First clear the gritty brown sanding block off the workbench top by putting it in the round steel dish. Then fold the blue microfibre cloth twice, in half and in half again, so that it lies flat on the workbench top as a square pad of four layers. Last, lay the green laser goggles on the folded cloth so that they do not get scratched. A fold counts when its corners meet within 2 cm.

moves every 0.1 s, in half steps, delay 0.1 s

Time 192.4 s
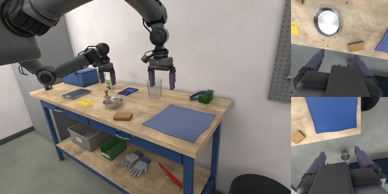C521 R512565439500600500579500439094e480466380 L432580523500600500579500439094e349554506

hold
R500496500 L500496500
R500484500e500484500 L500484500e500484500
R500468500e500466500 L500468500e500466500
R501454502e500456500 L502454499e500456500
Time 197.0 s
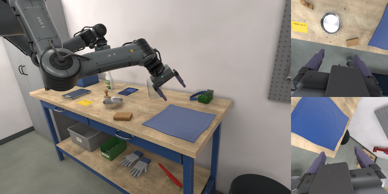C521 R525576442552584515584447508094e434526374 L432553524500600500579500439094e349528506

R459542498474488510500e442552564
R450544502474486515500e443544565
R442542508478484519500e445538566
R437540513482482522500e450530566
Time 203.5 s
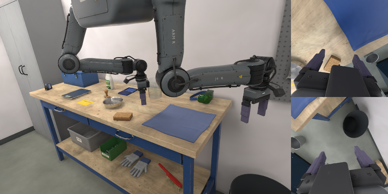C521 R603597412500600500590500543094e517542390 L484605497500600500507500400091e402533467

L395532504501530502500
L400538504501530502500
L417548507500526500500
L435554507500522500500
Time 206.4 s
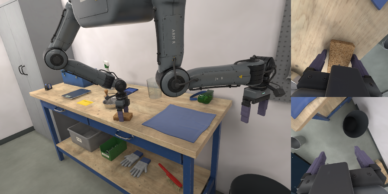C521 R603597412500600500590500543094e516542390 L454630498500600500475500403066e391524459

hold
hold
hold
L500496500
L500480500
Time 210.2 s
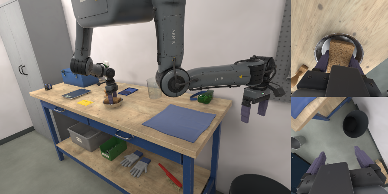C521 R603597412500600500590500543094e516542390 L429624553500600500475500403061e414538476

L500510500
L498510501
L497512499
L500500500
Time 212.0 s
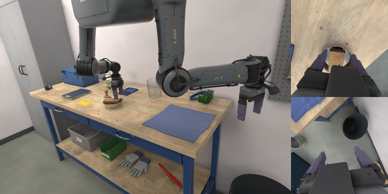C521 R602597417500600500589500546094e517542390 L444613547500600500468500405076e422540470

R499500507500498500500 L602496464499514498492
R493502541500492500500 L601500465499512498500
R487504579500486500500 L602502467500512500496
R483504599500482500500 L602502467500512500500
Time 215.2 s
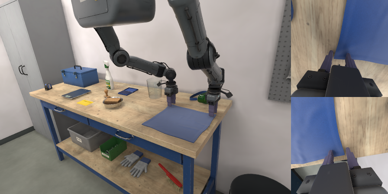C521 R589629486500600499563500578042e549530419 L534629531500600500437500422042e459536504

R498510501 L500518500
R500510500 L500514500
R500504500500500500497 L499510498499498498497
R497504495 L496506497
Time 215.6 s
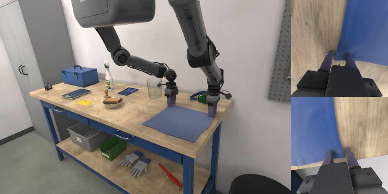C521 R589631486500600499563501578042e549528421 L534631532499600500437499422042e460535505

R496504495 L496504495
R495504494 L495504494502500499497
R494504492500500500497 L494504492
R494504492 L494504492502500499497
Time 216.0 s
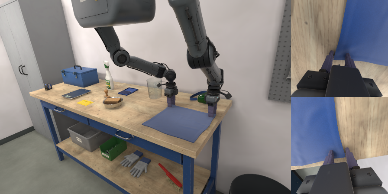C521 R588631485500600499563501578036e549529419 L534631531500600500437500422039e459535504

R494504492500500500497 L494504492
R493506490 L492506493500500500497
R493506490500500500497 L492506493
R494506492 L494506492500500500497
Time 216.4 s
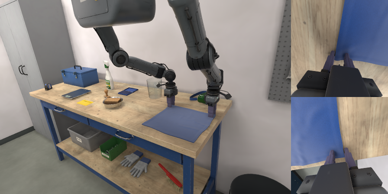C521 R588631485500600499563500578029e548530418 L533631530500600500437500422033e458536504

R495508494500500500497 L495506494
L496506495500500500497
R497506495500500500497
L496508497500500500497
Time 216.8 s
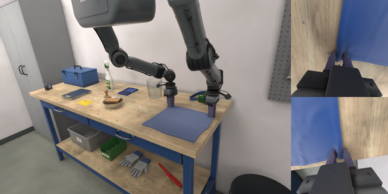C521 R587631484500600499563500578024e548530417 L533631530500600500437501422026e457536503

R498508496500500500497 L496506497
R498506496 L497506499500500500497
R498506496500500500497
L497504499500500500497
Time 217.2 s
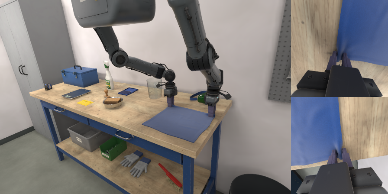C521 R587631484500600499563501578018e548530418 L532631530500600500437500422021e457536503

R499504498500500500497
L500506500502500499497
R499504498502500499497
L500504500500500500497
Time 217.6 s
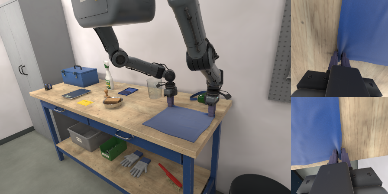C521 R587631484500600499563501578013e548530417 L532631530500600500437500422015e457536503

R499506498500500500497
L498504501502500499497
R499506498500500500497
L497504499500500500497
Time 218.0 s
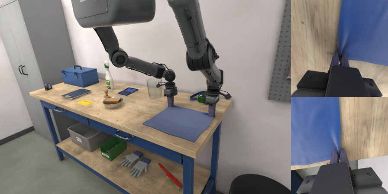C521 R587631484500600499563501578007e548530418 L532631530500600500437500423010e457536503

R499504498
hold
R498506496500500500497
hold
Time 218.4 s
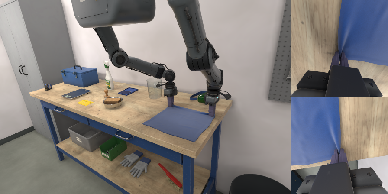C521 R587631484500600499563501578005e548530418 L532631529500600500437500423009e457536503

hold
R490488489 L491488491
R482470477502500499500 L481468480500498500500
R472452465502502499507 L470452466
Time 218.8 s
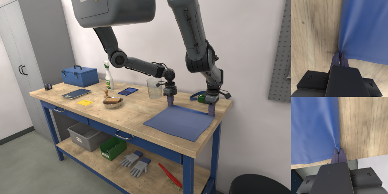C521 R585628482500600500562500578005e545534412 L531627528500600500437500422008e453538501

R466440457 L467440458
R460440450 L462440454
R455446444 L457446448
R450456438 L452456441
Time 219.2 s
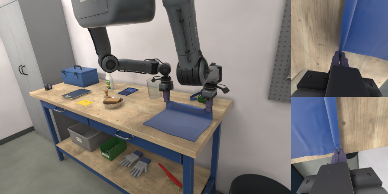C521 R578616474500600501563499578006e536539400 L524616519500600500437500422008e444540493

R448466434 L448466438
R445478433 L445478436
R445492431 L444492434
R444508429 L444508434
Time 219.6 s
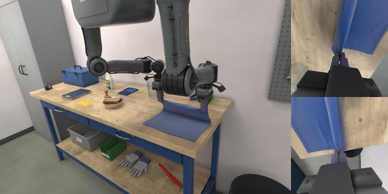C521 R566610460500600501563499578006e522542386 L512609505500600500437500422008e431541481

R445522433 L447522437
R452534441 L454534442
R459538451 L461538452
R473530467 L471530467
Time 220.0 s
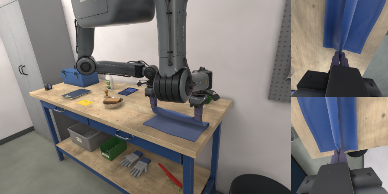C521 R555615446500600500563500578006e515540371 L501615492500600500437500422008e417539483

R484518481 L482518482
R494508492 L494508492
L498502496500500500500
R500500500 L500500500
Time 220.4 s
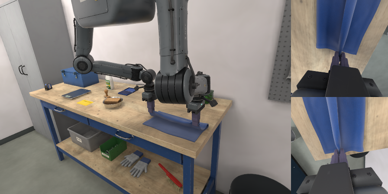C521 R552619442500600500563500578006e515539365 L498618488500600500437500422008e413538487

hold
hold
hold
R493508490 L490510489
R483518479 L482520477
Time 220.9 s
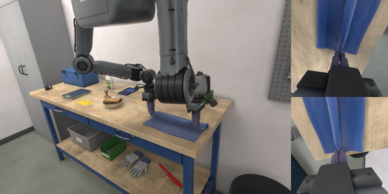C521 R552619442500600500563500578006e515539365 L498619488500600500437500422008e413538487

R476526469500498500500e500490471 L476528469
R479530470e500490471 L478530468
R484530477 L482530476
R490528485500500500524 L487528486500500500522
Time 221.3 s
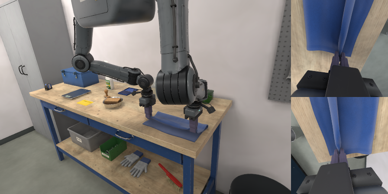C521 R547625436500600500562500578006e515537359 L493625482500600500437500422008e411536492

R495516494 L496516495
hold
hold
hold
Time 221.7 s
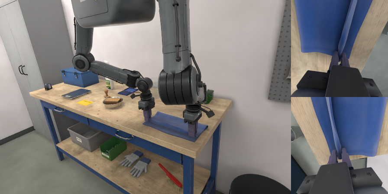C521 R546627435500600500562500578030e516536358 L492628481500600501437500422026e411536493

hold
R500496500 L499496498
R500478500 L499478498
R499458498500504500500 L497458499
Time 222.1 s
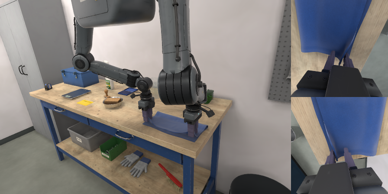C521 R546626435500600500562500578030e516536358 L492627480500600500437500422030e411536493

R503450501498518501500 L494436501
R506454504496534502503 L489420505
R509470509495546504500 L480416519
R514488511496554506506 L467420534500500500503
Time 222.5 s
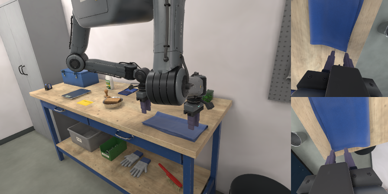C521 R548616435498600499579502562030e507537361 L489609482500600500437500422030e403534484

R515498513496558506500 L447442550
R514502511496558506505 L432466562500500500504
R515502513498558505500 L424486568
R516502515498558505500 L424496568501500502505
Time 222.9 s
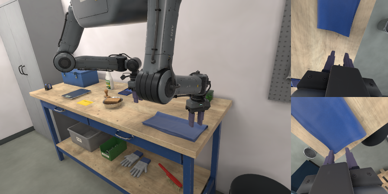C521 R551616438492600499597508521038e501538370 L476600495501600500437500422034e396529463

R515504513498558505500 L430500563
R515506513500558504504 L438500555
R514510511500558504500 L456500537
R512516512502558504500 L473500522
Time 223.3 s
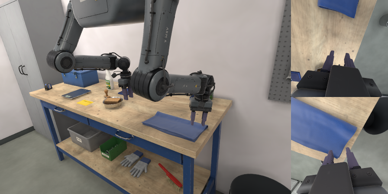C521 R554617440489599502598512482042e498539376 L463600505500600500437500422035e401527450

R509528509501556502500 L488500512
R504540505501554502500
R504538503500542500500
R501528502500526500500
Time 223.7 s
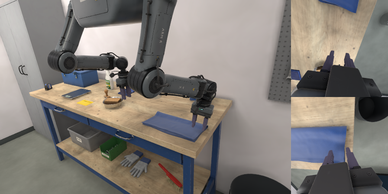C521 R555624442488599508582514444042e495538384 L461600507500600500437500422035e404527447

R501514502500512500500
R502504499
hold
R499500498
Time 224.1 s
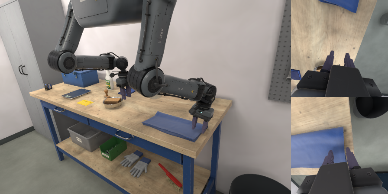C521 R556627442489599509577514438042e495538386 L461600507500600500437500422035e404527447

hold
hold
R500506500500502500500
R498514501
R497518504
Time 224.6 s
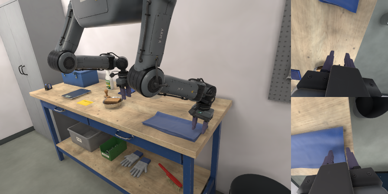C521 R555628442489599509576514437042e495538386 L461600507500600500437500422035e404527447

R499514503
R498510501
R500508500
R498504501500500500497
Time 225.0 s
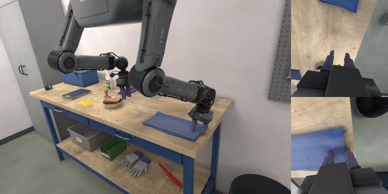C521 R555630443489599509576514437041e496539387 L461600507500600500437500422035e404527447

R496504502
R495504504
R494504505
R492504506502500499497 L498500501
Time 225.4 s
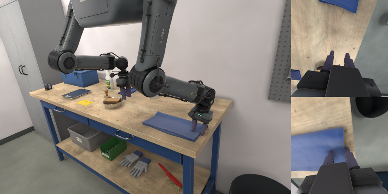C521 R555631443489599509576514437039e496539387 L461600507500600500437500422035e404527447

R492504506
R492504506500500500497
R492504506
R493502503501500502497
